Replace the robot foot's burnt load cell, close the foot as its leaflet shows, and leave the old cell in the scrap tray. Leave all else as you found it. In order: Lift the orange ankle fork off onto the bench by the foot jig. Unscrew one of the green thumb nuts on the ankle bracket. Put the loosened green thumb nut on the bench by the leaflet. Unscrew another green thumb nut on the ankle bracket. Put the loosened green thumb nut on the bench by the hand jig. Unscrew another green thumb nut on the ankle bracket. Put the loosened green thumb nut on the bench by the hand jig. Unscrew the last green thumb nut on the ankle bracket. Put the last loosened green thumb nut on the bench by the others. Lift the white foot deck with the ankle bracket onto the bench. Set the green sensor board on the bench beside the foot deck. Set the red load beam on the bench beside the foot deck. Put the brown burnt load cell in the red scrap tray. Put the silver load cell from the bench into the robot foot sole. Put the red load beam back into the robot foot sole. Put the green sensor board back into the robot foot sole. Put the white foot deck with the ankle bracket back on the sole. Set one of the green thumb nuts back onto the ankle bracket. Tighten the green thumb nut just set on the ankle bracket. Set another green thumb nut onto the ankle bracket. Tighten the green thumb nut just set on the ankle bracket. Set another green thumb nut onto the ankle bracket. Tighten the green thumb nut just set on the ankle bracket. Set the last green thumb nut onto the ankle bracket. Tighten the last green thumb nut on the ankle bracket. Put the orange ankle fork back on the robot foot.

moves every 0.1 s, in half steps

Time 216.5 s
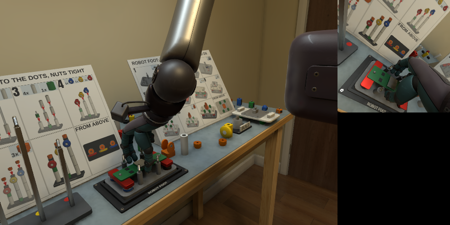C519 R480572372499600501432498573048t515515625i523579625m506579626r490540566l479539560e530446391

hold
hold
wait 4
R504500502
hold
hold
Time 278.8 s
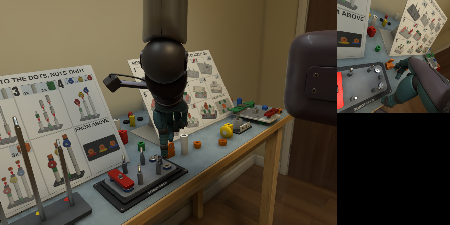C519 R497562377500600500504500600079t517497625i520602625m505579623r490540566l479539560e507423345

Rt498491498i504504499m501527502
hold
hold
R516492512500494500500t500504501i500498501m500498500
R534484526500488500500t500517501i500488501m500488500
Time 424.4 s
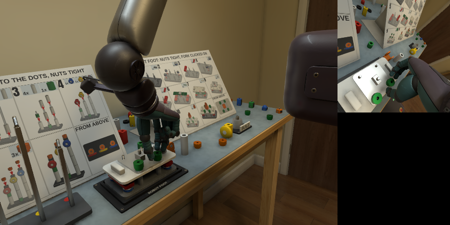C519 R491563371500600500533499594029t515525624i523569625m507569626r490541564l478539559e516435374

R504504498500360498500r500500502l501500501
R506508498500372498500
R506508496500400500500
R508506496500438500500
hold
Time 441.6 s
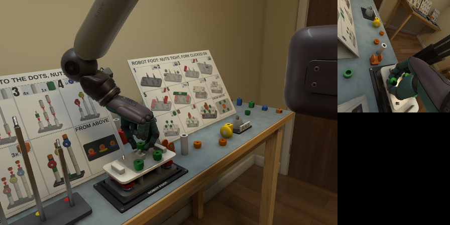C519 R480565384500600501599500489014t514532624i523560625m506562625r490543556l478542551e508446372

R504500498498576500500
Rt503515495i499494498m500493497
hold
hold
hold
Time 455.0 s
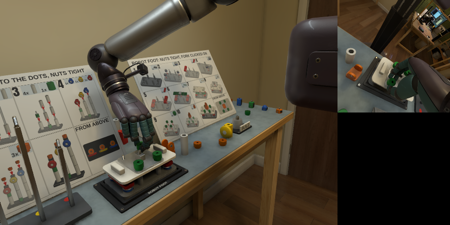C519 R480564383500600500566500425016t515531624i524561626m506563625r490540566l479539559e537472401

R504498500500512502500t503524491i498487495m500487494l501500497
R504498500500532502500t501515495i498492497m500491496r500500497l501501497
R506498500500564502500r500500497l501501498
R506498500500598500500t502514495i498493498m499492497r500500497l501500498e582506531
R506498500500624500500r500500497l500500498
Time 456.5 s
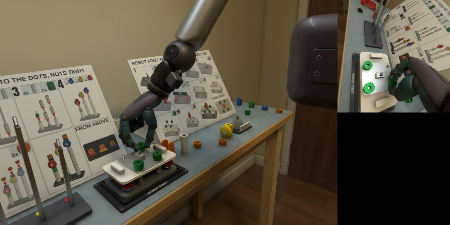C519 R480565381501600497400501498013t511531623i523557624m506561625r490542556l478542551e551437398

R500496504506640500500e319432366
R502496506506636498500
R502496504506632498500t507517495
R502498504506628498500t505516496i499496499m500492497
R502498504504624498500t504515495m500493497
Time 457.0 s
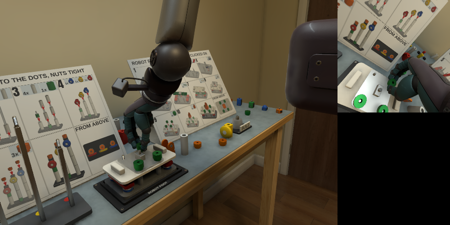C519 R480564383499600499440501580014t515531624i523558625m506561625r490543556l478542551e521428374

R502498502502622498500t502514496i499496499e431510427
R502498502502626498500t502513496i499497499m499495498
R502498500500634498500t502512496e464534486
R504498500500640498500i500498499
R504498498498644498500t502514496m500496498
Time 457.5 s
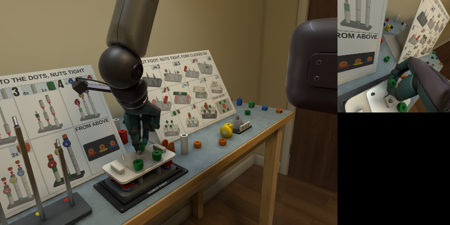C519 R480564383499600501525500597015t515529624i523558625m506560625r490543556l478542551e510432366

R504498498498646498500t502518495i500496499m500495498
R504498498496648498500t503521493i499495498m500493497
R504498498496648498500i499494498
R504498498496648500500t503518494
R504498496498642500500t503517494i499495498
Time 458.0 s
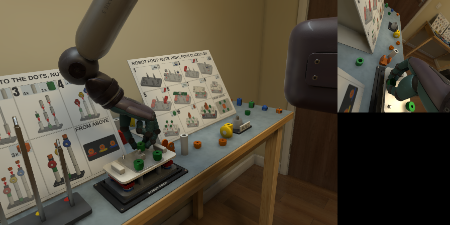C519 R480564384500600501595500530013t515531624i524558625m506561625r490543556l478542551e510444374

R504498494498628500500t502516495e531550558
R502498494498602500500t502515495e539550562
R502498494498566500500t501513496i499495498m500493497
Rt500510497i499497499m500495498
hold
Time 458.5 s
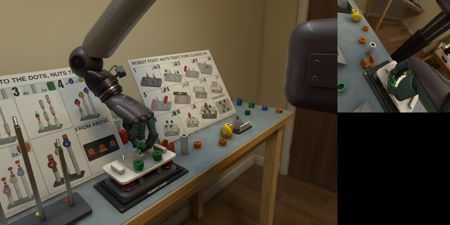C519 R481564383500600500594500466014t515531624i524559625m506561625r490543556l478542551e516451383

hold
Rt501513496i499495498m500493497
hold
R502498498500496500500t500505499i500498500m500497499
R502496498500490500500t500499500i500501500m500501500
R502490498500470500500t500497500i500503500m500503500
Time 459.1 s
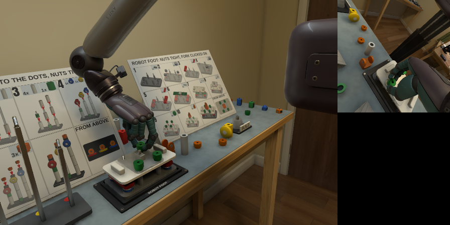C519 R481564383500600500594500466016t516530624i524560625m506562625r490543556l478542551e516452384

R502486498500444502500t500495500i500505500m500505500
R502488498500410502500t499495500i500508500m500506500r500498504l500499503
R502492500500380500500t499495500
R502496502502360500500t500499500r500498507l501498506
R500496500502350500500r500500504l500499503
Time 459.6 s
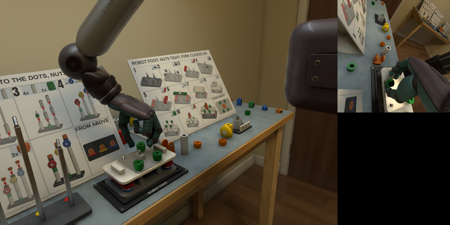C519 R480563383499600500596501527030t515524624i524568625m506569625r490541560l478541554e513445378

R500496500502346500500r500500504l500500503
R502498500502344500500r500500502l500500502
R502498498502344498500r500500502
R502498496500344498500r500500502
R504498494500348498500l500500501
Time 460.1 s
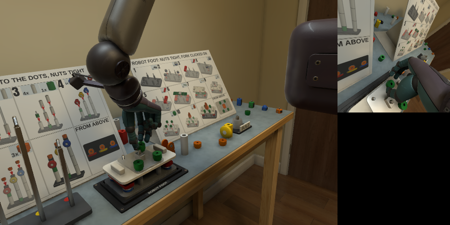C519 R480563384500600501522499597029t515525624i524569625m506569625r490541565l478540558e514433372

R506498494500354500500r500499501
R508500494500360500500r500499501e556474537
R508500494498362500500e575486563
R508500494498364500500l501499501e599500585
R508500496498362500500e621512599
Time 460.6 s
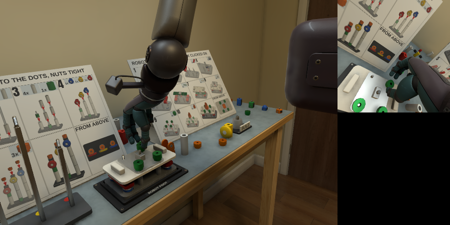C519 R479562383500600500431500572029t515525624i524569625m506569625r490540566l478540559e526427379

R508500496498360502500e647534612
R508500498500356502500e677564622
R508500502500354502500
R510498510502354502500e703656616
R510496518504354502500e667682590
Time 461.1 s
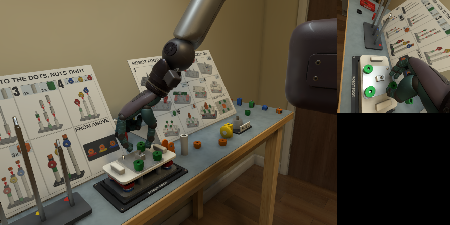C519 R480563380501600499402501480029t515525624i524569625m506569625r490540566l479539559e557441401

R508494520502352504500e597676557
R506494516500350504500e524654530
R504496510498348502500
R504498504496346500500
R502500500498344498500
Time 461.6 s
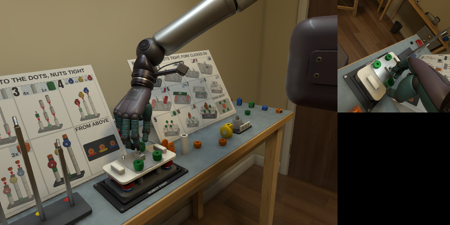C519 R480563383499600502469502405029t515525624i524569625m506569625r490540566l479539559e563468408

R502502498498344498500
R502504498498356498500e370524465
R502506498498374496500
R502508498498410496500
hold
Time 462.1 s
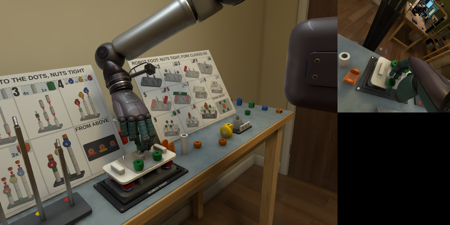C519 R480564383499600500558501419029t515525624i524569625m506569625r490540566l479539559e540472402

hold
hold
hold
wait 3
R504500500
R506500500
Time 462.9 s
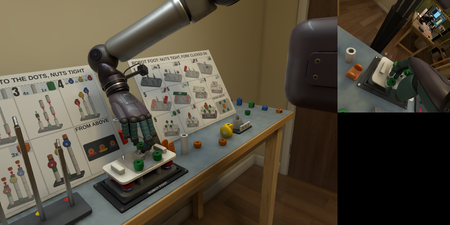C519 R480564383500600500566500425029t515525624i524569625m506569625r490540566l479539559e537473401

hold
hold
hold
Rt500502500i500497500m500497500
Rt500504500i500496500m500495500
Ri500496500
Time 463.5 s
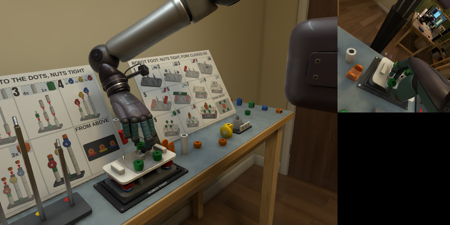C519 R481565383500600500566500424025t515527624i524567625m506566625r490540566l479539559e538473401

Rt500503500i500496500m500495500
Rt499503500i500496500m500496500
hold
Rt500508498i499497499m500496498r500500499l500500499
Rt502519493i498493497m499491495r500500497l500500498
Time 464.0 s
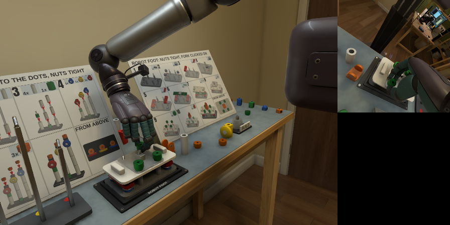C519 R481565383500600500566500424017t515530624i524561625m506562625r490540566l479539559e538473401

Rt503529488i498488495m499486493l501500497
R504498500500516500500t503526490i498489496m499487494r500500497
R504496500500538500500t502523492i499491497m500488495r500500497l501501497
R506496498500574500500t501522492m500487495r500500497e562504525
R506498498500608500500t500520493i499493498m500488495r500500497l500500498
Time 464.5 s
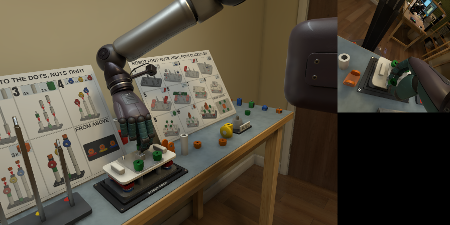C519 R481565383500600500545500411013t516533623i524559624m506562625r490540561l479540555e542473403

R506498498500630500500t500518493i499494498r500500497l500500498
R504498498500642502500t501519493l500500498
R502498498500646502500t502520493m499488495r500501497l500501498e632478523
R500498498500648502500t503523492i498493498m499484494l500501498
R500498498498648502500t502521492m499485494
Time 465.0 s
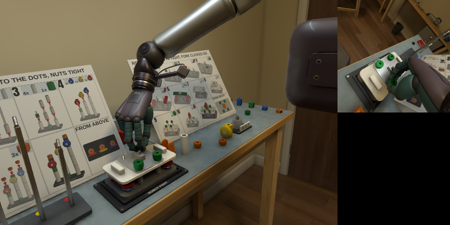C519 R481565383501600501451501413012t516534623i524558624m506563626r490541557l479541552e565469408

R498498498498648502500t502519493i498494498r499501499l500501499
R498500496498646502500t501517494i499494498m500488495
R498500494500644502500t500514496i499496499m500489496r499502499
R500500496500642502500m500490496e321328404
R500498500502640502500t500514496i500499500
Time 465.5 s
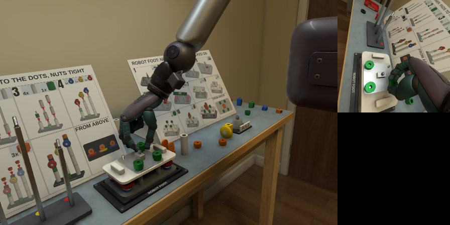C519 R480565381500600498400500495012t513532624i523556624m506562625r490542556l478542551e556441401

R502498508504640502500t502514496i500501500m500491497
R504498510506638500500t504512496i500502500m500492497
R504498510506636498500t503510497m500493497
R506498508504632496500
R504498506504630496500t500514496i500497499m499490496
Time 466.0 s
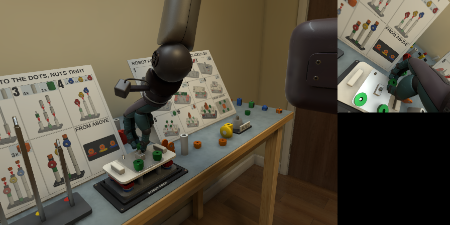C519 R480565382499600499437500578014t516532624i523559624m506562625r490542556l478542551e523429378

R504498504504628498500t500518494i499494499m499488495e417504413
R504498504502628498500
R506498502500632498500t500521492e460528474
R506498502498638498500t499519494i500497499m500490496
R506500500498642498500t498516495i500498499m500492497
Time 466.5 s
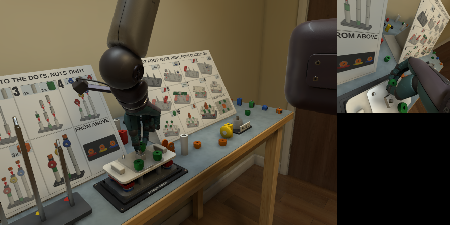C519 R480565384498600501524500597013t517531624i523557625m506560625r490542556l478542551e511432366

R506500498498644498500t498514495i500499499m500493497
R508500498498646498500t498512496i500501500m500494497
R508500498496646498500t498510498i500502501m500495498
R506500496496646500500t498511497
R506500496496646500500t499514496i499497499m500493497
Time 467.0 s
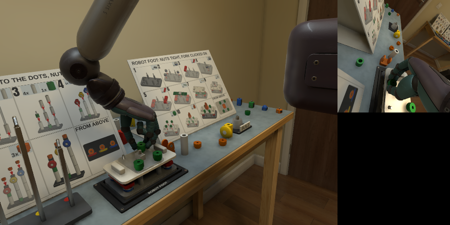C519 R481565384499600501595500530015t515530624i523559625m506561625r490542556l478542551e510443373

R504500494496636500500t499512496m500493497
R502500494496618500500t499510497i500498499m499494498e533550558
R500500494498584500500i500500499
hold
Rt499513496i499498499m500492496
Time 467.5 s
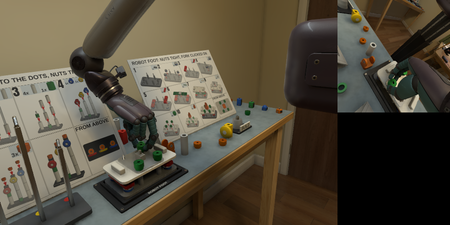C519 R481565383500600501594500466015t515531624i523559624m506561626r490542556l478542551e515451382

Rt500516495i499495499m500491496
Rt500520493i499493498m500489495
hold
Rt500515496i499496499m499492497
R502498496500496502500t500505499i500499500m499497499
R502496496500488502500t500499500i500501500m500501500
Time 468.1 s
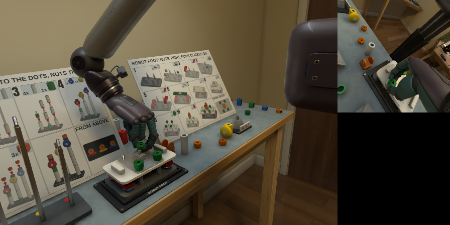C519 R481565383500600500594500465015t516530624i523558625m506561625r490542556l478542551e515451383

R500490496500464502500t500497500i500503500m500503500
R500488498500438502500t499495500i500506500m500506500
R500488500500402500500t499495500i500508501m500507500r500500503l500499501
R502492500500376500500t498496500i500507501r500499504l501498505
R500496500500358500500t499499500r500498507l500499504
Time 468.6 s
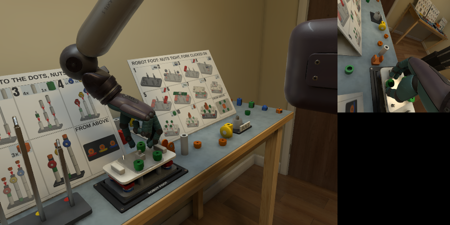C519 R481563383500600500598500520029t515524625i523567625m506569625r490542559l478540554e512446378

R500496500502350500500r500500504l500499503
R500496500502348500500t500501500r500501503l500500502
R500496500502346500500r500500502
R502498498500346498500r500500502l501500502
R502498496500348498500
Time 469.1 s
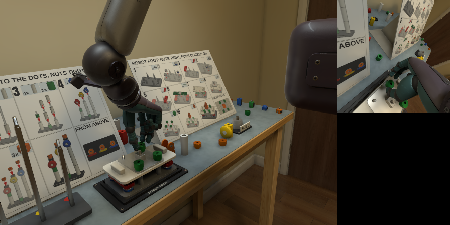C519 R480563384500600501531500595029t515525625i523568625m506569625r490541564l478540557e512434371

R502498494500354498500r500500502l500500502
R504498494500360500500r500499501l500500502e540466516
R506500494500364500500
R506500494498366500500r500499501e575488567
R506500494498364500500
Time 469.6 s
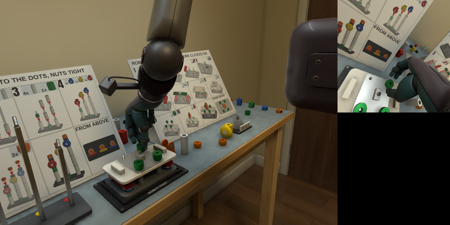C519 R480563383500600501440500580029t515525625i523568625m506569625r490540566l478540559e521427374

R506500494498364500500
R506500494498360502500
R508500496498356502500
R510498500500352502500
R512498508502352502500e719658624
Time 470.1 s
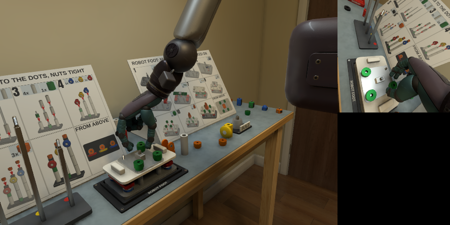C519 R480563380501600498400501493029t515525625i523568625m506569625r490540566l478540559e548434395

R510496520504354502500
R508494522504354504500
R506492518500352504500
R504494510498350502500
R504496504498348500500
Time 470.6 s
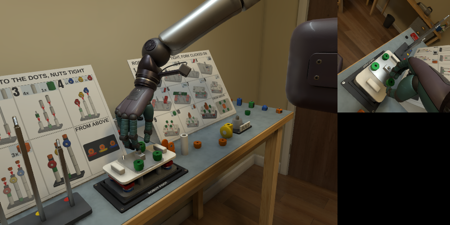C519 R481563383500600502455502411029t515525625i523568625m506569625r490540566l478540559e568466408

R502500500498346500500
R502502500498350498500
R502506500498362498500e374526469
R502508500498384496500
R504508498498422496500
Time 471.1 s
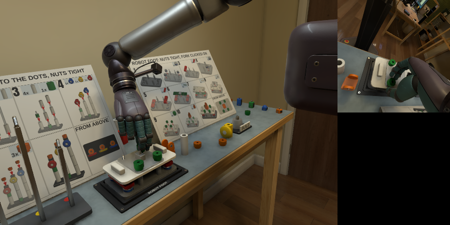C519 R481564383499600500546501411028t515525625i523568625m506567625r490540566l478540559e546473404

Rm500503501
hold
hold
R502498500500498500500
hold
Rt500502500i501499500m500498500
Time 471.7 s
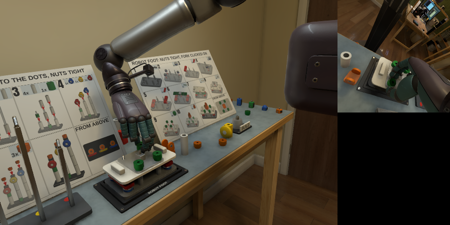C519 R481564383500600500556500417029t515525625i523568625m506569626r490540566l478540559e541474402

Rt500506500i501495500m500494500
hold
Rt500505500i500494500m500494500
Rt500502500i500494500m500494500
Rt501509497i499496499m500496498r500500499
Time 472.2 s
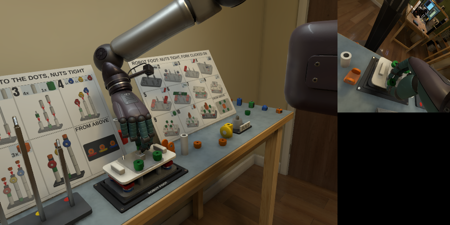C519 R481564383500600500556500417017t515529625i524561626m506562626r490540566l478540559e541473402

Rt502520493i498492497m499491495r500500497l501500498
Rt503531487i497488495m499487493
Rt502525490i498490495m499488494r500500497l501500497
R502498498500514500500t501520493i499491497m500490496r500500497
R502498496500534500500m500489496l501500498
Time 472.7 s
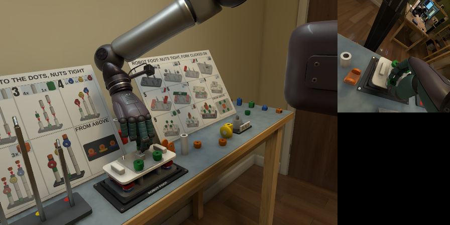C519 R481565383500600500553500415014t516532624i524560625m506562625r490540562l479540556e541474402

R502498498500566502500r500500497l500500498e556506521
R502498498500598502500l500500498
R502498498500620502500
R500498498500632500500i498492497r500501497l500501498
R500498500500638500500l500501498e620476519
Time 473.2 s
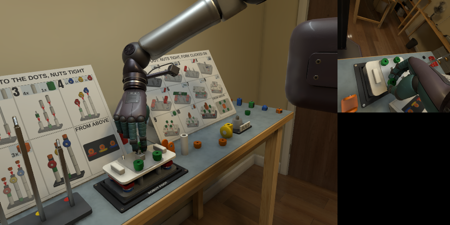C519 R481565383500600501484501401014t515532624i524560625m506562625r490540559l478540553e557472407

R500498500500640502500m500489495l500501498
R502498500500640502500r500501498l500501498
R500498500500640502500t501521493i498491497m499488495
R500500498498640502500t502524491i498489496m499486494r500501499
R502500498498638504500t502527489i498488495m499485493r500502499
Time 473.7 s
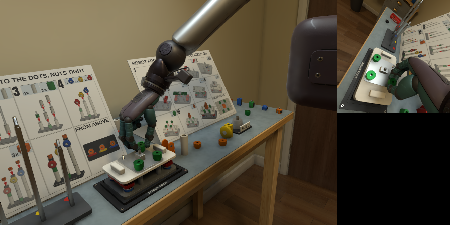C519 R481565382502600500409501458013t515532624i523559625m506562625r490542556l478542551e569456407

R502498498500638504500t503528488i498488495e319324400
R502496502502640502500m499485493
R504496508504630500500t505529488i499491497
R504496510506612500500
R506496510506596500500
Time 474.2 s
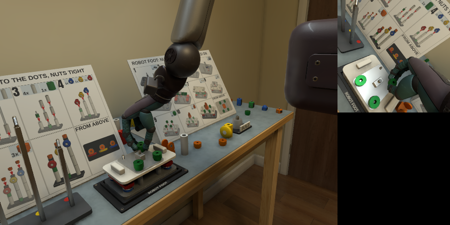C519 R480565382499600498410500543012t515533624i524558624m506562625r490543556l478542551e535430387

R506496508504586498500
R504496506504582498500t502524491i498492497m500486494
R504496504502580498500t500518493i498495498m500489495e429492427
R506496504502580498500t500520492i498493497m500488494
R506496502502580498500t500523491i497491497m499487494
